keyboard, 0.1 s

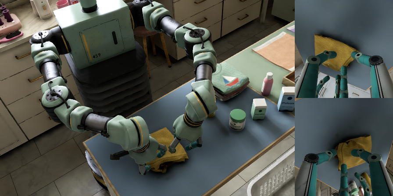R -92 810 542, 9 95 30, 28 -31 91, 44, tips 0 -30 147, 26 15 146, -26 15 147. L 9 815 591, -29 95 11, 92 31 -25, 44, tips 0 30 147, 26 -15 147, -26 -15 147. Base. Camera 1704, -9 70 71, 99 12 0

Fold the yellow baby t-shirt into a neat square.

R> f2 w1 k1 e1 L> f2 w1 k1 q1
